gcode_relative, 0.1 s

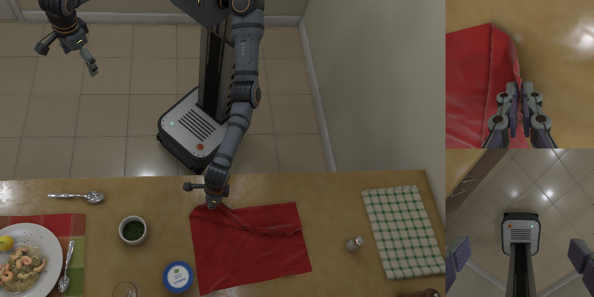R 607 27 406, 0 0 -100, 0 -100 0, 106. L 561 531 48, 4 2 -100, -77 -64 -5, 4. Camera 918 759 1295, -39 -24 -89, -66 75 8

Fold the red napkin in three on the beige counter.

T2 G91 G1 X6.2 Y2.0 Z6.5 A1.2 B-0.8 C-1.4 S1.6
